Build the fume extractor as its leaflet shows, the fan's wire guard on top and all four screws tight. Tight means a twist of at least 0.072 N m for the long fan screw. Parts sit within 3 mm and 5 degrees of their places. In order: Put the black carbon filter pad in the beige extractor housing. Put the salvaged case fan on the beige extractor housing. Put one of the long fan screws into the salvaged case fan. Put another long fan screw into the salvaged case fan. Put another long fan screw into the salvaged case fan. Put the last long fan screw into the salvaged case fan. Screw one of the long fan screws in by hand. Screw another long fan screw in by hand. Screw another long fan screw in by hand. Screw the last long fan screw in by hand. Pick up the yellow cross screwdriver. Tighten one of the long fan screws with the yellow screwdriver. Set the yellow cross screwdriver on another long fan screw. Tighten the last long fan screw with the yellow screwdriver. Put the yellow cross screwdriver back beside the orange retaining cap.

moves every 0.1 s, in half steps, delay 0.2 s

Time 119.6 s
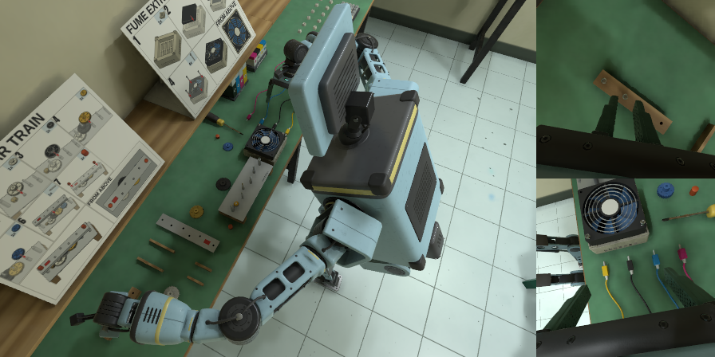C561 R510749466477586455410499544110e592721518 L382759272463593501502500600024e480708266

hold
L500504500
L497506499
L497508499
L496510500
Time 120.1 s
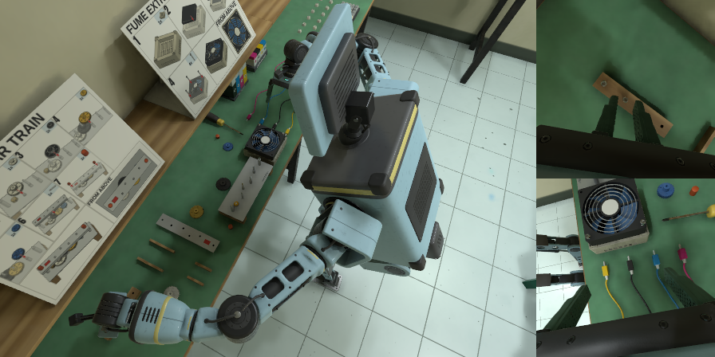C561 R510749466477586455410499544110e592721518 L382760272462593501502500600024e479709267

L496512500
L496512500
L496510502
L498506501
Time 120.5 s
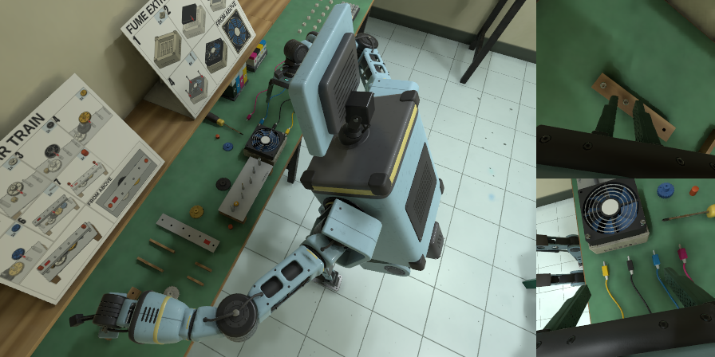C561 R510749466477586455410499544110e592721518 L381762272462593501502500600024e479709268

hold
hold
L500500500500500500476
hold
hold
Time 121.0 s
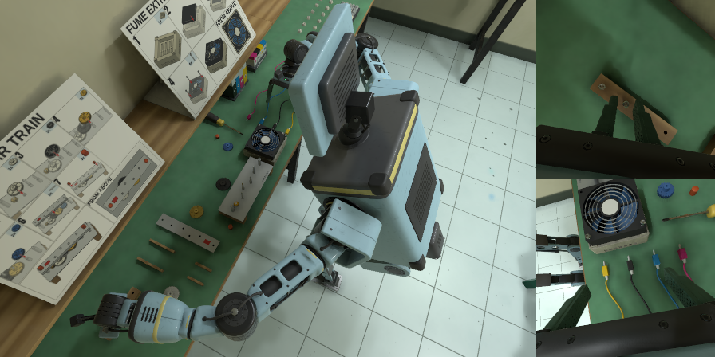C561 R510749466477586455410499544110e592721518 L381763272462593501502500600024e478710268

hold
hold
hold
hold
hold
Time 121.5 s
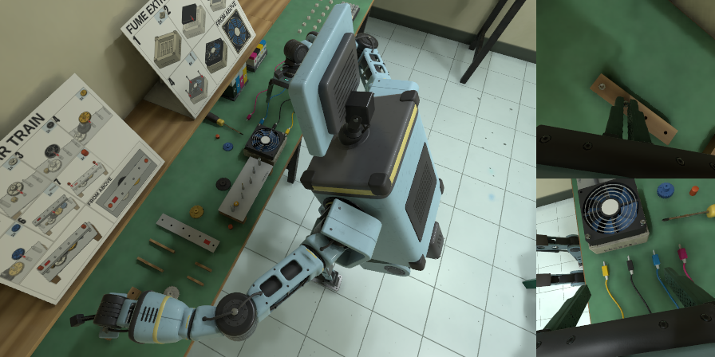C561 R510749466477586455410499544110e592721518 L381764272462593501502500600008e478710268

L500496500
L500492500
L500486500
L500484500
L500482500
L500482500
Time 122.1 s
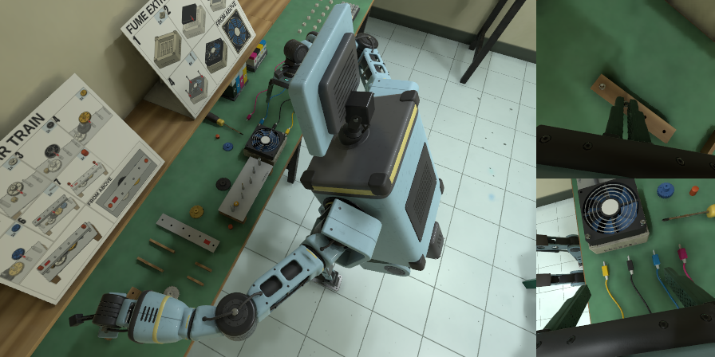C561 R510749466477586455410499544110e592721518 L381762272462593501502500600008e478709268

L504480503
L509478505
L520474510
L531472514
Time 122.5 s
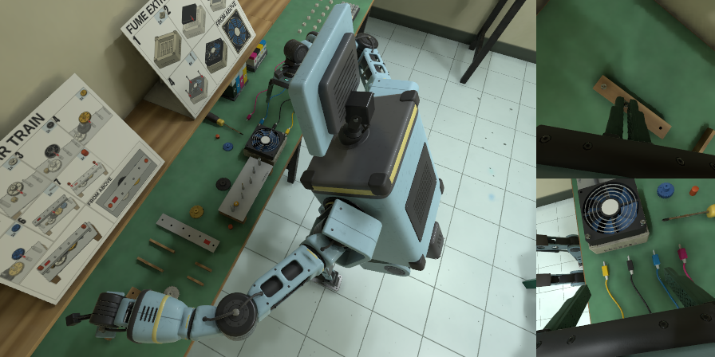C561 R510749466477586455410499544110e592721518 L381759272462593501502500600008e479708268

L540468518
L545468523
L547468533
L547472542502504499500
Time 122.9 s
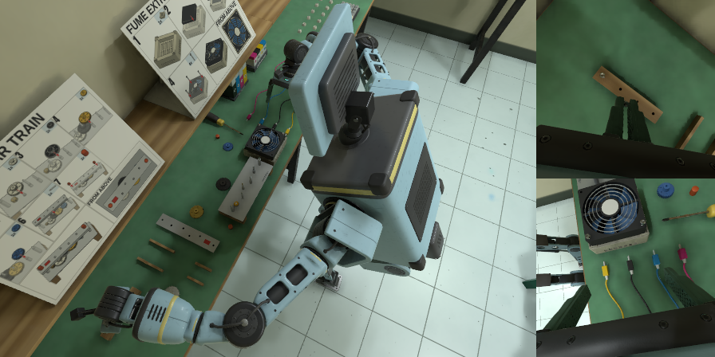C561 R510749466477586455410499544110e592721518 L386753275462593501502500600008e484707263

L546478558502508499500
L547480573500510500500e515496490
L549484583499512498500e509490496
L547484586502514499500
